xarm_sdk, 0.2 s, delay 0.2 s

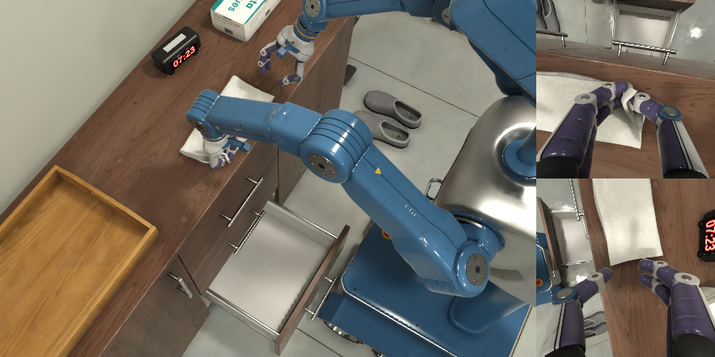R 656 -61 886, 33 35 -88, 94 -12 31, 36, tips 0 -27 145, 12 26 147, -12 26 146. L 654 177 822, 1 -11 -99, -9 99 -11, 0, tips 0 9 146, 12 -5 147, -12 -6 146. Camera 213 629 1955, 25 -36 -90, -85 -53 -2
right.set_servo_cartesian([655.8, -60.8, 885.8, 160.6, -21.6, 90.1])
right.set_gripper_position(242)
right.move_thumb(0.0, -27.0, 145.2)
right.move_index(11.5, 25.9, 146.5)
right.move_middle(-11.5, 26.2, 146.3)
left.set_servo_cartesian([653.6, 177.0, 822.3, -173.8, -0.1, -175.0])
left.set_gripper_position(0)
left.move_thumb(0.0, 9.3, 146.5)
left.move_index(11.5, -4.7, 147.3)
left.move_middle(-11.5, -6.1, 146.4)

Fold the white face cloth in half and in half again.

right.set_servo_cartesian([656.4, -60.9, 885.3, 160.7, -21.6, 90.1])
right.set_gripper_position(243)
right.move_thumb(0.0, -26.7, 145.2)
right.move_index(11.5, 26.6, 146.6)
right.move_middle(-11.5, 27.1, 146.1)
left.set_servo_cartesian([673.1, 170.6, 860.6, -177.1, 1.3, -167.0])
left.move_thumb(0.0, -10.1, 136.8)
left.move_index(11.5, 10.4, 140.4)
left.move_middle(-11.5, 6.6, 140.7)
